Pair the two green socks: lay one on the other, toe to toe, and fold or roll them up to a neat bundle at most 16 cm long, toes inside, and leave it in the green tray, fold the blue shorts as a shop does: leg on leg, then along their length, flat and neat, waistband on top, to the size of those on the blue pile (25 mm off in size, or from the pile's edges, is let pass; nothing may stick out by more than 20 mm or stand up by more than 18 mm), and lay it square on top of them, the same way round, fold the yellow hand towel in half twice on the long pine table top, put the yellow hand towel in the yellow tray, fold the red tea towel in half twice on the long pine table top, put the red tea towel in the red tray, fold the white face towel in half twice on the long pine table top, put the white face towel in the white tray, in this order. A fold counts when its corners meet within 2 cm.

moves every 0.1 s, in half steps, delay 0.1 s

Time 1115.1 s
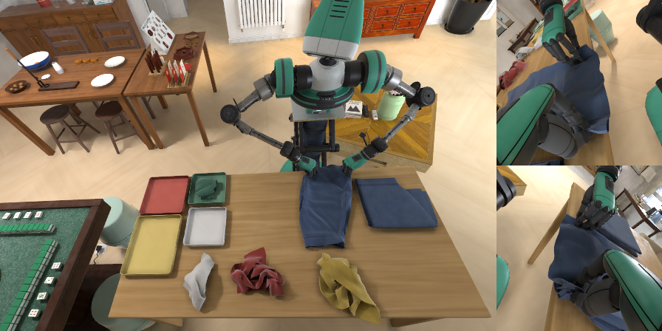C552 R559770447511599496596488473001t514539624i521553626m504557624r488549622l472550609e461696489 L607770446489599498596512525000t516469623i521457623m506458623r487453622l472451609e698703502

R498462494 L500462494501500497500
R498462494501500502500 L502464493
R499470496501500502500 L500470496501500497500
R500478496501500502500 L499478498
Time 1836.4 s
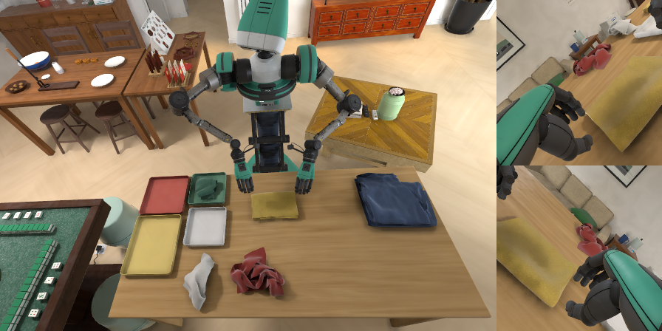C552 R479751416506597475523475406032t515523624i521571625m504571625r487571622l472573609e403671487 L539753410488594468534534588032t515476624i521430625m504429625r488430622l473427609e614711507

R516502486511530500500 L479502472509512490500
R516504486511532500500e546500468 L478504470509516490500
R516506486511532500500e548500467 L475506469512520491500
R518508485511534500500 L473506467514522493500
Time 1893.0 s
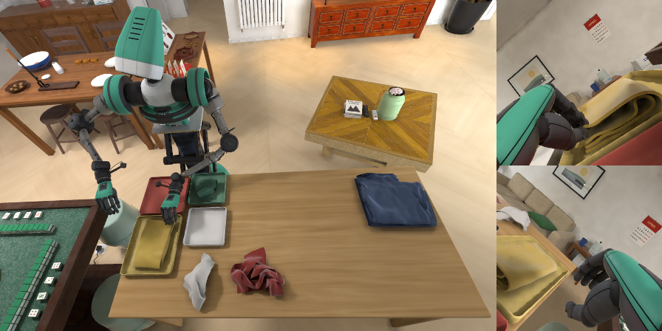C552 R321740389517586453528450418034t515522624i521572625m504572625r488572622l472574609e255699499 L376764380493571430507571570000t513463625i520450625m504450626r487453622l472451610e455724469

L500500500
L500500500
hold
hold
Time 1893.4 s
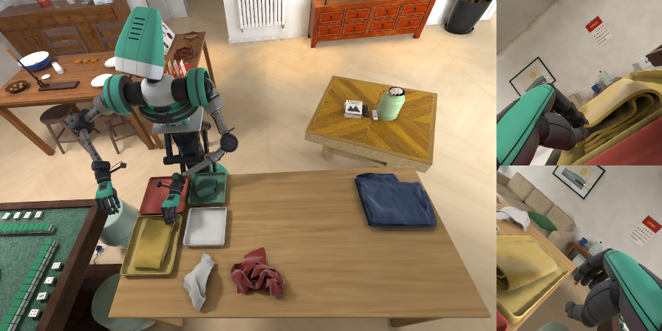C552 R321740389517586453528450418034t515522624i521572625m504572625r488572622l472574609e255699499 L376765380493569428507572569000t513463625i520450625m504450626r487453622l472451610e455725470

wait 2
Lt504485494i500508496m501502498r500497501l499497500
L500498500t503498498i501493501m500492500r500492500l498488501
Lt502510499i501484500m500484500r500481501l499480501
Lt502514500i500482500m500487499r500481500l501481500
Lt501515501i500484499m500487500r501486500
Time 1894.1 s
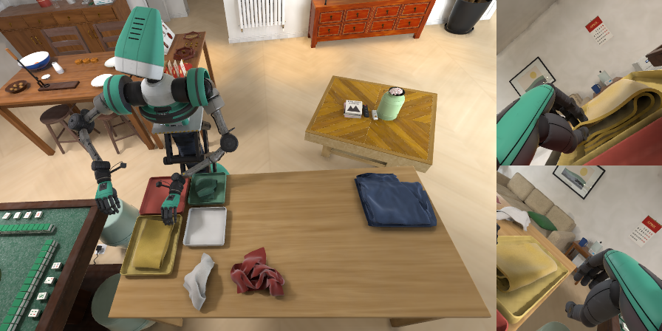C552 R321740389517586453528450418034t515522624i521572625m504572625r488572622l472574609e255699499 L376765380493569428507572569011t515465623i521441626m504439625r487441622l470437611e455725470

Lt500507501i500493500m500494500r501493499l502495499
hold
Lr500499500
L500498500t500501500i500501500
L500496500
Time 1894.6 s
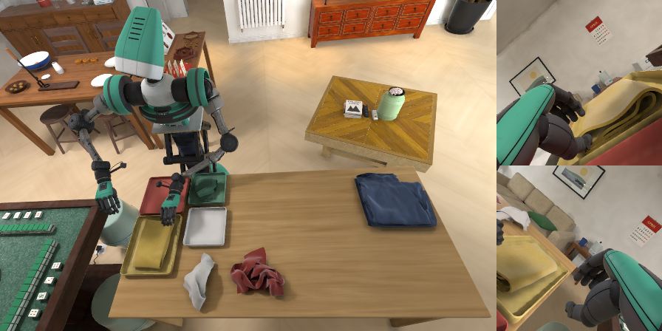C552 R321740389517586453528450418034t515522624i521572625m504572625r488572622l472574609e255699499 L376765380493569428507572569030t515475625i521430626m504431625r488430621l473429610e455725469

L500494500
L500494500
L500492500
L500492500
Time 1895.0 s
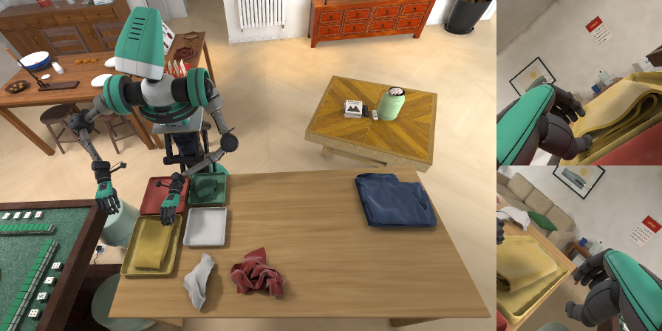C552 R321740389517586453528450418034t515522624i521572625m504572625r488572622l472574609e255699499 L376764380493569428507572569030t515476624i521431626m504431625r488430622l473429610e455725469

L499492503502500499500
L499492509504500499500
L500490513506500500500
L500490517510500498500
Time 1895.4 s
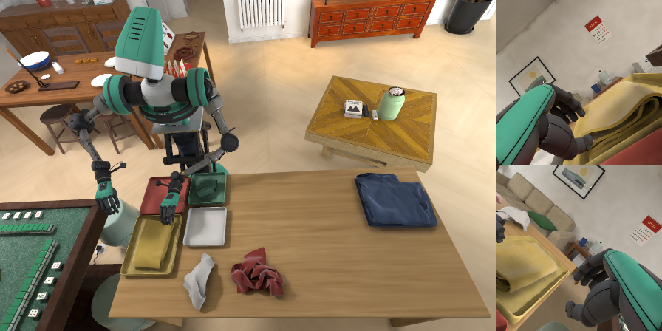C552 R321740389517586453528450418034t515522624i521572625m504572625r488572622l472574609e255699499 L376762381493570429507571570030t515476624i521431626m504431625r488430622l473429610e456724469

L501482515512502498500e519486495
L504474511514508497500
L507464506515514499500
L508454504516522498500
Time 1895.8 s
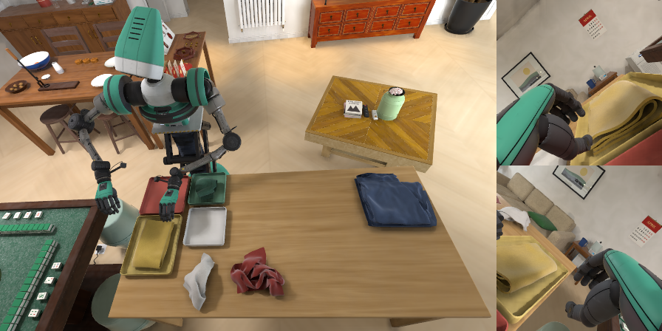C552 R321740389517586453528450418034t515522624i521572625m504572625r488572622l472574609e255699499 L376759384492576436510565575030t515476624i521431626m504431625r488430622l473429610e460722469

L507448502516526496500
L508450504514526497500
L505460502510520498500
L503472501506514500500
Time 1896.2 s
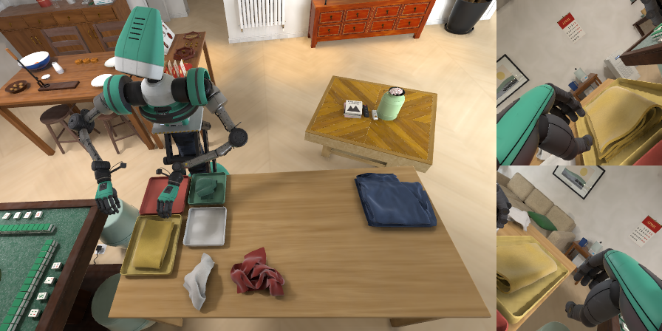C552 R321740389517586453528450418034t515522624i521572625m504572625r488572622l472574609e255699499 L378749385484583446525556579030t515476624i521431626m504431625r488430622l473429610e469714466

L503486501504508499500
L502494499
hold
hold
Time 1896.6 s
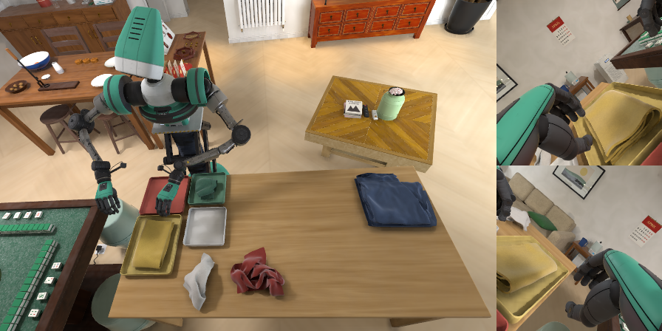C552 R321740389517586453528450418034t515522624i521572625m504572625r488572622l472574609e255699499 L378745386481585450531553579030t515476624i521431626m504431625r488430622l473429610e472710465

hold
B500503500
B501510500
R503498501 L503500501 B501519500
R506498500501500502500 B502528500
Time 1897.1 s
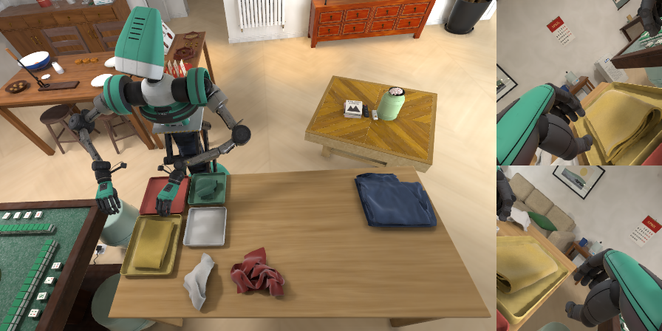C552 R322740389517586453528450418034t515522624i521572625m504572625r488572622l472574609e257699499 L379745385482585450531553579030t515476624i521431626m504431625r488430622l473429610e474710465

L507500502501500502500 B502536500
R506498500 B503543500
B503550500
B504556500
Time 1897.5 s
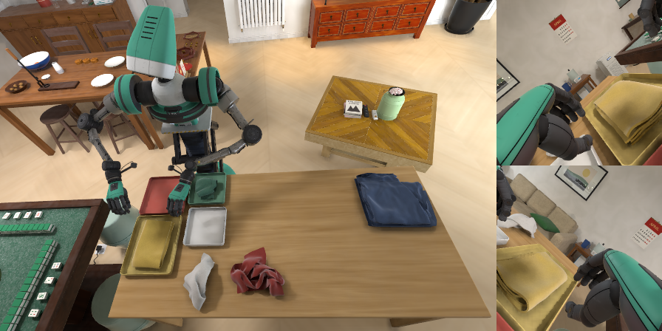C552 R337740388517587453528450418034t515522624i521572625m504572625r488572622l472574609e271699497 L394745385481585450530553579030t515476624i521431626m504431625r488430622l473429610e488710464

L504500499 B504560499
B505563499
B504565500
B504566500
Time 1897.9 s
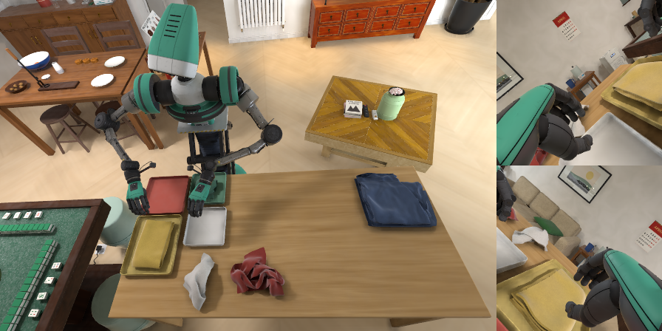C552 R362740386517587453528450418034t515522624i521572625m504572625r488572622l472574609e297699496 L419745383481585450530553579030t515476624i521431626m504431625r488430622l473429610e513710462

B504565500
B505563500
B504559500
B504555500
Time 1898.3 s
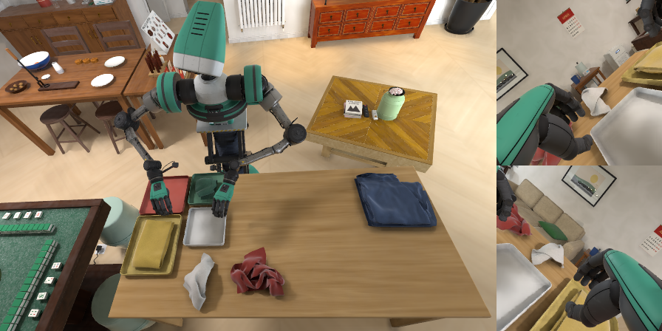C552 R390740384516587453528450418034t515522624i521572625m504572625r488572622l472574609e324699494 L447745381481585450530553579030t515476624i521431626m504431625r488430622l473429610e541710460

B503549500
B503542500
B502535500
B502527500
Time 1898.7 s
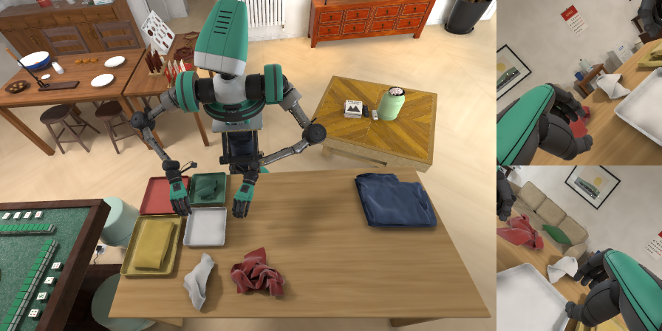C552 R412740382516587453529450418034t515522624i521572625m504572625r488572622l472574609e345699492 L468745379481585451530553579030t515476624i521431626m504431625r488430622l473429610e562710459

B501517500
B500508500
hold
hold
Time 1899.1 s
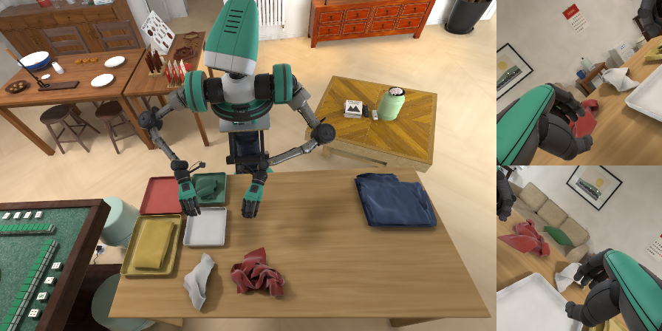C552 R420740382516587453529450418034t515522624i521572625m504572625r488572622l472574609e353699492 L477746378481585451530553579030t515476624i521431626m504431625r488430622l473429610e570710458

hold
hold
hold
hold
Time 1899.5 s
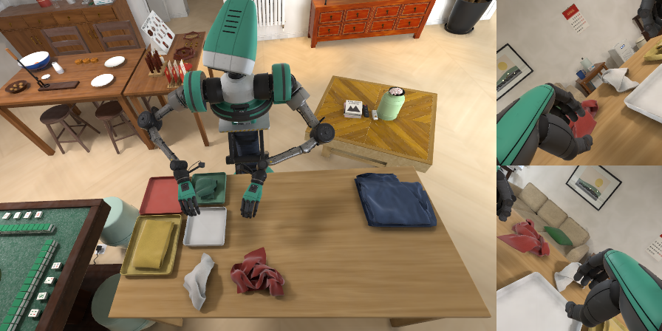C552 R419740382517587453528450418034t515522624i521572625m504572625r488572622l472574609e353699492 L476745379481585451530553579030t515476624i521431626m504431625r488430622l473429610e570710458

hold
R504498500t500497500i500502500m500503500r500503500l500502500 L504500494502500499500t500501500i500498500m500498500r500498500l500498500
R510498498503502501500i500503500l500503500 L511502483506502498500t500504500i500496500m500496500r500496500l500496500
R521496499505502502500 L520504469509504497500
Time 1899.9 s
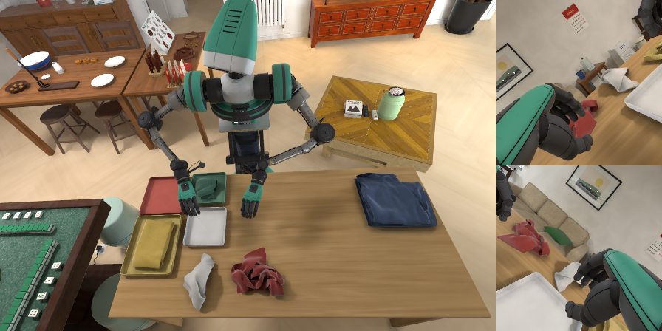C552 R420740382517587453528450418035t515522624i521572625m504572625r488572622l472574609e354699492 L476746378481585451531553579031t515476624i521431626m504430625r488430622l473428610e570710458

R531494497507504502500 L526506456512506493500
R538494494510506503500 L536506442518508491500
R545494494512506504500 L541506433522510490500
R549492494512506504500 L546506427522510490500
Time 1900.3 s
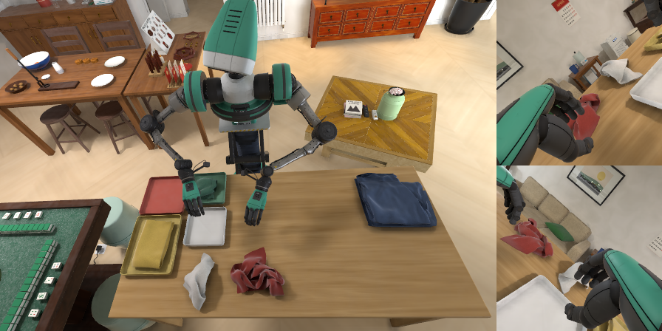C552 R425739381514589457526455415040t515519624i521574625m504574625r488575622l472577609e356703487 L482747369484590460536543583038t515480624i521427626m504427625r488426622l473425610e571704454

R547490495510506505500 L544506430522508492500e486438456
R542492497510504503500 L539504438521508492500
R535494497507504502500 L534502447517506494500
R523496498505502502500 L521502464511504496500
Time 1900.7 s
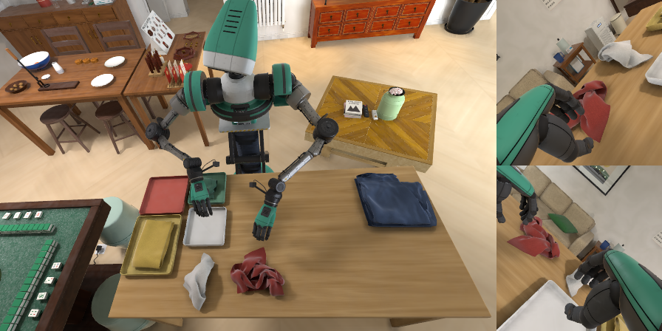C552 R435738380510593464524463410040t515519624i521575625m504575625r488575622l472577609e363709479 L491749355488596476544527585038t515480624i521427626m504427625r488426622l473425610e568691445

R515496499504502500500 L514500480506502498500
L506500493503502497500
R502498499500500500500
L500500500500500500500
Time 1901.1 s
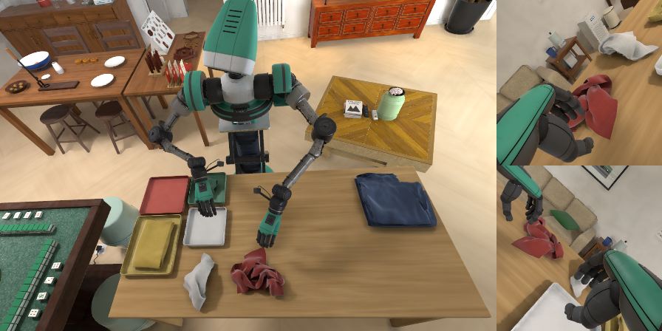C552 R439737380509594467523466409040t515519624i521575625m504575625r488575622l472577609e366711476 L494750350490598482547521586038t515480624i521427626m504427625r488426622l473425610e565688442

L500500500
L500500500t500496500i500503500m500503500r500503500l500501500
L497504497t500495500m500501500l500503500
L495510493504498499500t501490498i500505499m500502499
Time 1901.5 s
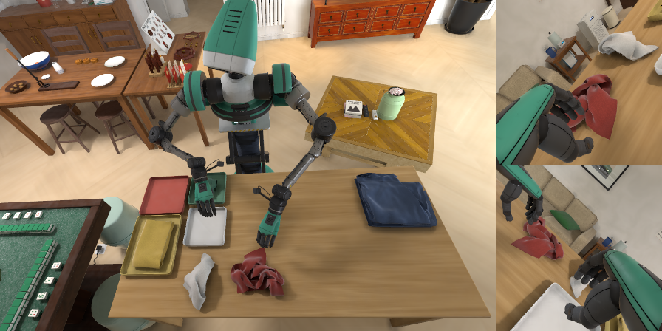C552 R439737380509594467523466409040t515519624i521575625m504575625r488575622l472577609e366711476 L494750350490598482547521586037t515479624i521427626m504427625r488427622l473425610e565688442

L491522488507498495500t500498500i500502500m500501500
L487530481509496495500t500501500m500502500
L485538476511496494500
L483542477512496493500i500499500
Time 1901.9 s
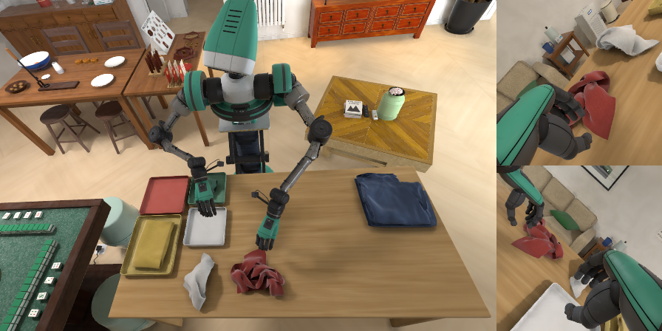C552 R439737380509594467523466409040t515519624i521575625m504575625r488575622l472577609e366711476 L493754348493599486546516587029t515474624i521431625m504429625r488429622l473427610e559689439

L483542478512496493500
R501500502 L487540481511496494500
L493534486507496495500
L495528491505498496500
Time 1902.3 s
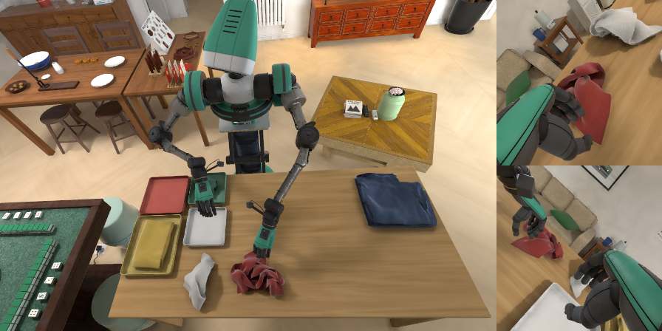C552 R438737380509594467523466409040t515519624i521575625m504575625r488575622l472577609e366711476 L490763343497600495544505589031t515476624i521430625m504430625r488429622l473428610e545692435

L498524494
L499522496504500499500
L500520496
L499518498502500499500
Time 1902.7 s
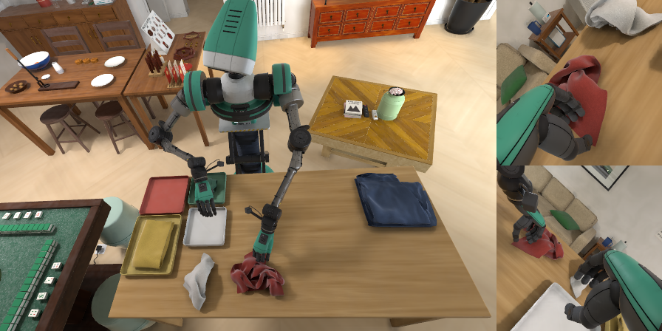C552 R439737380509594467523466409040t515519624i521575625m504575625r488575622l472577609e366711476 L489769342499600499544501590031t515476624i521430625m504430625r488429622l473428610e538694435

L499514498
L497508499
L500504500
hold
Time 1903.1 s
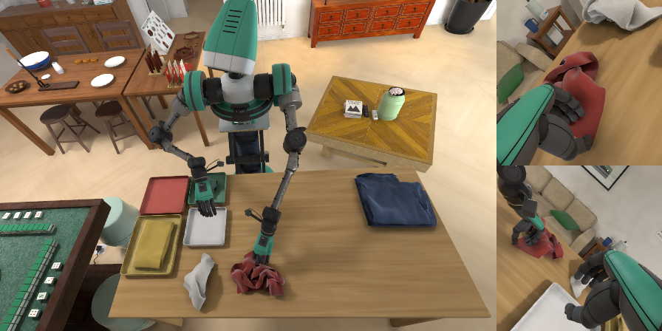C552 R439737380509594467523466409040t515519624i521575625m504575625r488575622l472577609e366711476 L489772341500600500544500590031t515476624i521430625m504430625r488429622l473428610e534696435

hold
Lt500498500i500503500m500502500r500503500l500502500
Lt500496500i500505500m500504500r500505500l500504500
L501504497m500504500r500505500
Lt500496500i500505500m500504500r500505500l500505499
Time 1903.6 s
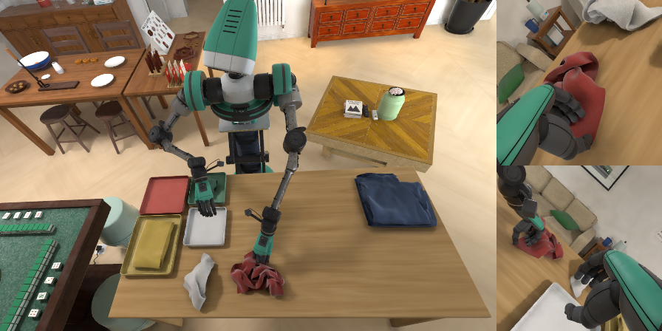C552 R439737380509594467523466409040t515519624i521575625m504574625r488575622l472577609e366711476 L489772341500600499544501590026t515474624i521433625m504433625r488433622l473430610e534696435

L499502498t500496500i500505500m500504500r500505500l500506499
Lt500496500i500505500m500504500r500506500
L499504498t500496500i500506500m500505500r500506500l500504500
Lt500496500i500506500m500505500r500506500l500504500
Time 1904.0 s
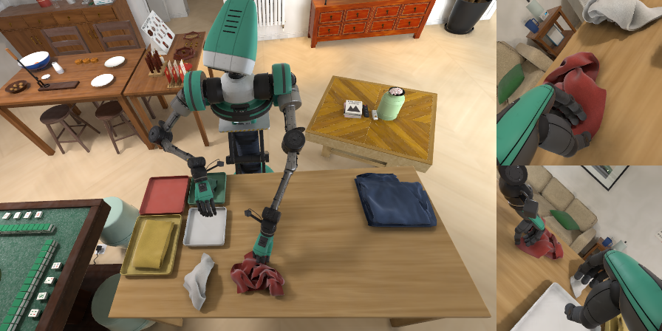C552 R439737380509594467523466409040t515519624i521575625m504575625r488575622l472577609e366711476 L489772341500600499544501590017t515470624i521438626m504438625r488439622l473436609e532696435

L500502500t500496500i500506500m500505500r500506500l500504500
Lt500496500i500506500m500505500r500506500l500504500
Lt500495500i500506500m500505500r500506500l500504500
Lt500495500i500507499m500505500r500506500l500504500
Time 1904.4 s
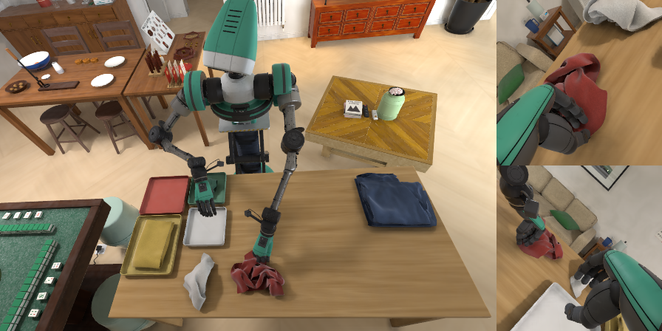C552 R439737380509594467523466409040t515519624i521575625m504574625r488575622l472577609e366711476 L488772340500600499544501590007t515466624i521445626m504444625r488446622l472441609e531696435

Lt500495500i500507499m500505500r500506500l500504500
Lt500495500i500506498m500505500l500504500
Lt500494500m500505500l500504500
Lt500493500m500505500l500505500
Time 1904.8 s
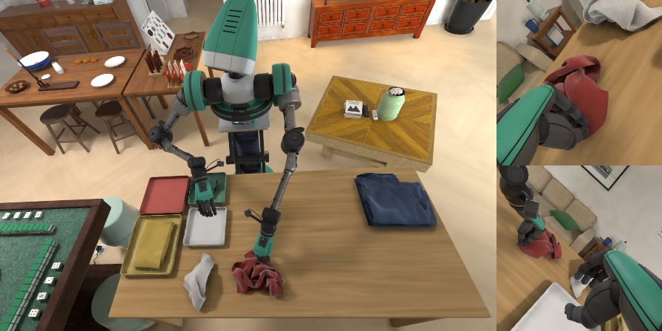C552 R439737380509594467523466409040t515519624i521575625m504575625r488575622l472577609e366711476 L488772341500600499544501590000t515462625i521451625m504449626r488453622l472446609e531696435

Lt500492499l500505500
L500504500t500492499i500502500m500502500
Lt501487495i499505498m501503498
L501502502t502480492i498511496m501505497
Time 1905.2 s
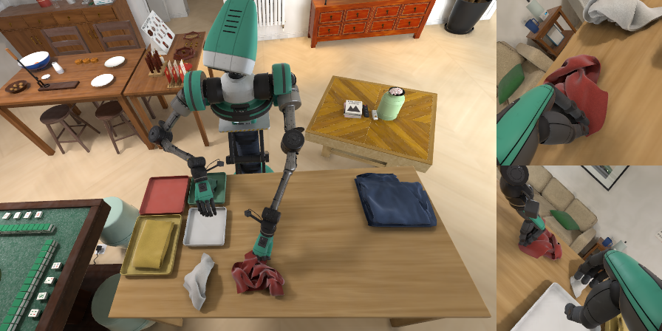C552 R439737380509594467523466409040t515519624i521575625m504575625r488575622l472577609e366711476 L488772340500600499544501590000t515459626i522449626m504452626r488453622l472451609e531696435

L501500502t503472488i498516493m501507496
L503494501498500501500t503475490
L503488501496500501500
L503482503494500502500
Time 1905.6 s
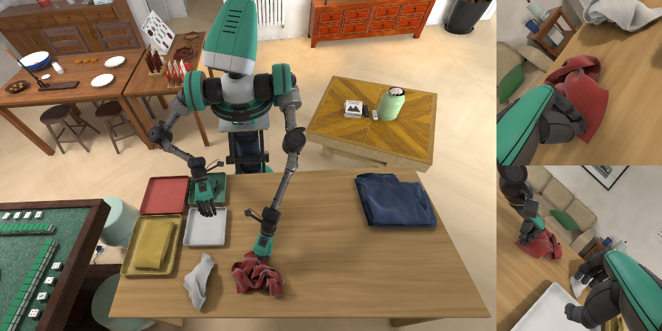C552 R439737380509594467523466409040t515519624i521575625m504575625r488575622l472577609e366711476 L489771341500600499544501590000t512454624i517448626m504454625r488453622l472451609e533696435

L502480506494500502500e536486499
L502480506494500502500
L501482504495500504500t503503500i504502500m500495501r500496500l500496500
L501484504497500503500
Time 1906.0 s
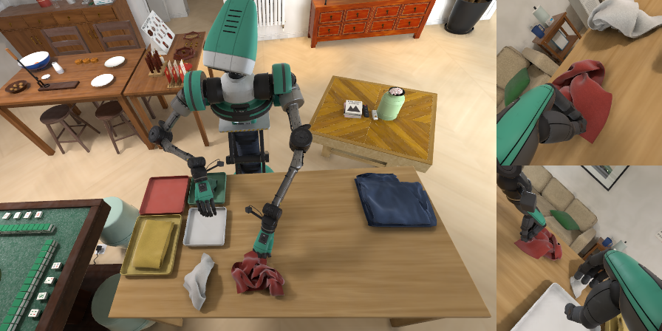C552 R439737380509594467523466409040t515519624i521575625m504574625r488575622l472577609e366711476 L489767341498600494544506590000t512454624i517447626m504454625r488453622l472451609e540693435

L501486504497500503500
L501490504t501498499i501505498m500499500
L501494502498500501500t502489496i500508497m500502499
Lt502486495i499508497m500503498
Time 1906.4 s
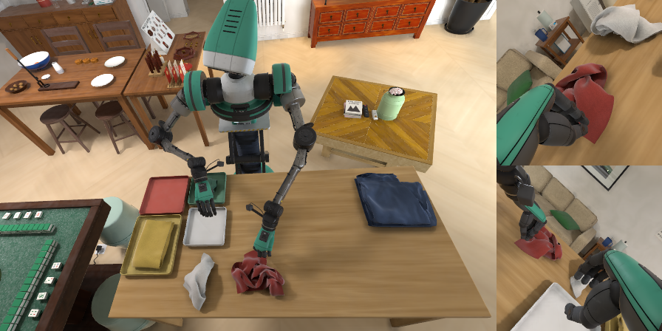C552 R439737380509594467523466409040t515519624i521575625m504575625r488575622l472577609e366711476 L489765342496600492543508590000t514457624i521449626m504450625r488449622l472448609e544693435

Lt502484494i499509496m501504498
Lm501503498
Lt503487495i499509496
Lt503485494i498510496m500504498
Lt503484493i498511496
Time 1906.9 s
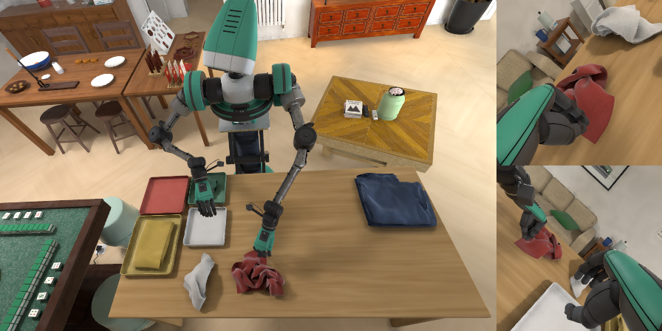C552 R439737380509594467523466409040t515519624i521575625m504575625r488575622l472577609e366711476 L489765342496600492543509590000t514454624i521448626m504450625r488449622l472447609e545692435

hold
Lt503486494i499511496
Lt502489495i499509496m500503498
Lt502489496
Lt503488495i499509496
Lt503483493i498512495m501505498
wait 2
Lt503486494i499511496m501504498
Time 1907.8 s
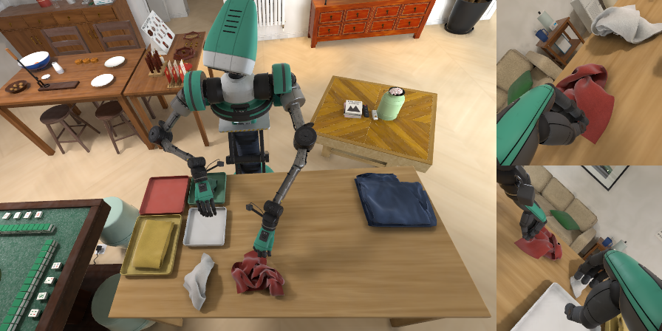C552 R439737380509594467523466409040t515519624i521575625m504575625r488575622l472577609e366711476 L489765342496600492543509590000t513453623i521447626m504450625r488449622l472447609e544692435

Lt503487495
Lt503488495m500504498
Li499510496
Lt503489495
Lt503490496
Lt503488495
Lt503486494i499511496m501504498
hold
hold
Lt503488495i500510496
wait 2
Lt503486495i499510496
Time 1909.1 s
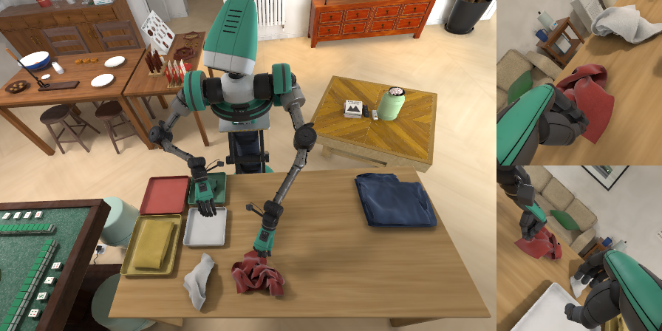C552 R439737380509594467523466409040t515519624i521575625m504575625r488575622l472577609e366711476 L489765342496600492543509590000t514454623i522448626m504450625r488449622l472447609e544692435

Lt503486494i498511496
hold
Lt502489495i498509496m500503498
Lt502491496i499509496
Lt503489496
Lt504483493i499513495m501505498
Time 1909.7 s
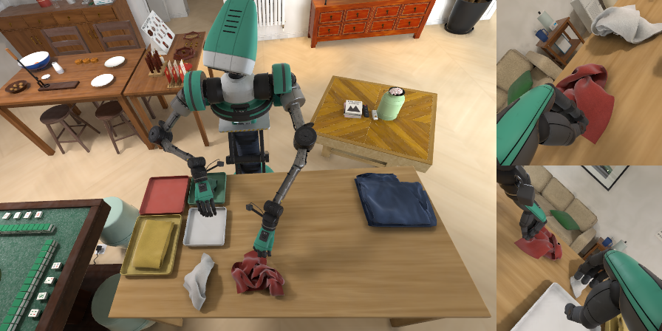C552 R439737380509594467523466409040t515519624i521575625m504575625r488575622l472577609e366711476 L489765342496600492543509590000t514453623i521447626m504450625r488449622l472447609e544692435

Lt504481492
Lt504484493i499513495
Lt503489496i500511496m500504498
Lt503490496i500510496
Lt503491496
Lt502491496
Lt503489495
Lt503486495i498511496m501504498
Lt503485494m501505498
Lt503486495
Lt502492497i499508497m500503498
Lt502495498i499507497
Lt502496498m500502498
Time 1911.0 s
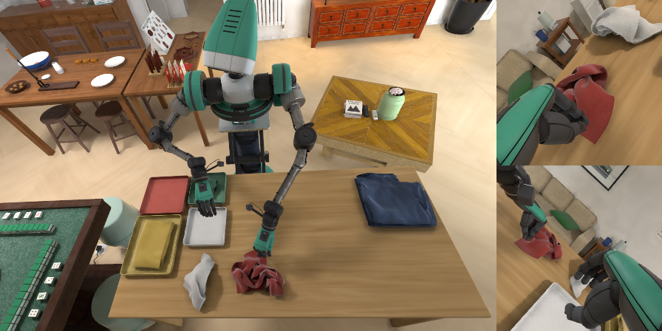C552 R439737380509594467523466409040t515519624i521575625m504575625r488575622l472577609e366711476 L489765342496600492543509590000t514453623i522448626m504450625r488449622l472447609e544692435

Lt502491496i499509496m500503498
Lt503485494i498512496m500505498
Lt503482492i498513495
Lt503485493i498512495
Lt503495498i499507497m501502499
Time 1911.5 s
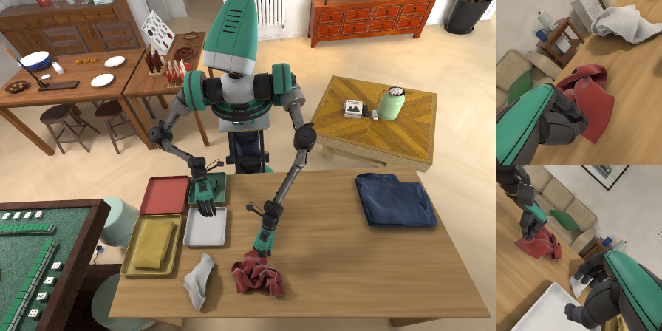C552 R439737380509594467523466409040t515519624i521575625m504575625r488575622l472577609e366711476 L489765342496600492543509590000t513452623i521448626m503450625r488449622l472447609e544692435

Lt503494497i499507497m501503498
Lt503490496i499510496m501504498
Lt503485494i499512495m501505497
Lt504483493i499513495
Lt503485493
Lt503487494i498511495
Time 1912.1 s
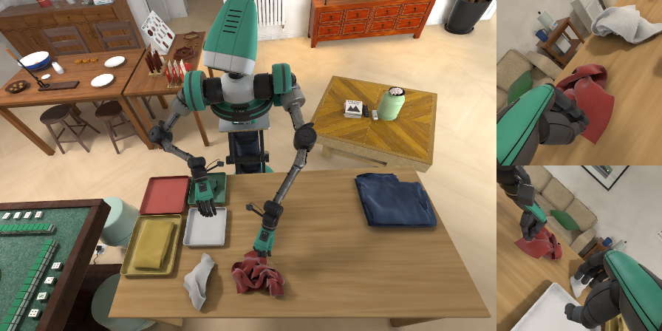C552 R439737380509594467523466409040t515519624i521575625m504575625r488575622l472577609e366711476 L489765342496600492543509590000t514451623i522448626m504449625r488449622l472447609e544692435

Lt503489495i498511496m500505498
Lt503487495 B503500500
Lt503486494i498512495m500505497 B509500499
Lt502491497i498509496m500504498 B515500498
Lt502494497i498507497m500503498 B515500497
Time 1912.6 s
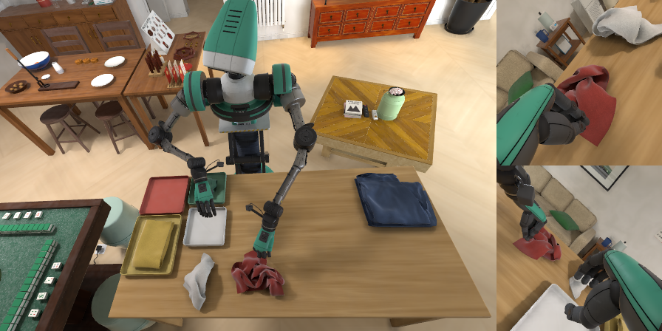C552 R438737378509594466523465409040t515519624i521575625m504574625r488575622l472577609e366711475 L489764340496600492544509590000t513452623i522448626m504450625r488449622l472447609e544692434

Lt503490496i498509496m501504498
Li499510496
Lt504486494i499512495m501505497
Lt504485493
